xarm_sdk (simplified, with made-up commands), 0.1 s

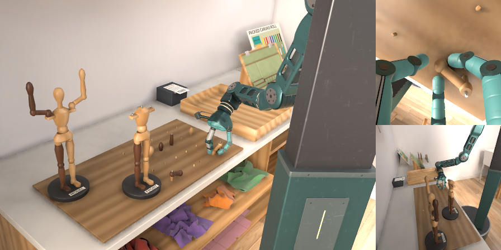R 324 222 35, -17 15 -97, 70 -68 -23, 31, tips 0 -24 153, 21 12 152, -21 12 152. Base. Camera -921 451 785, 88 -8 -46, -7 -100 6
arm.set_servo_cartesian([324.2, 222.4, 34.7, -166.9, 0.3, 46.1])
arm.set_gripper_position(180)
arm.move_thumb(0.0, -23.8, 152.6)
arm.move_index(20.9, 12.1, 152.2)
arm.move_middle(-20.6, 11.9, 152.0)
base.move(0.0, 0.0, 0.0)

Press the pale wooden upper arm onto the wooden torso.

arm.set_servo_cartesian([324.6, 222.6, 29.7, -167.0, 0.1, 46.1])
arm.set_gripper_position(130)
arm.move_thumb(0.0, -19.3, 152.6)
arm.move_index(17.0, 10.1, 152.2)
arm.move_middle(-17.6, 9.9, 152.0)
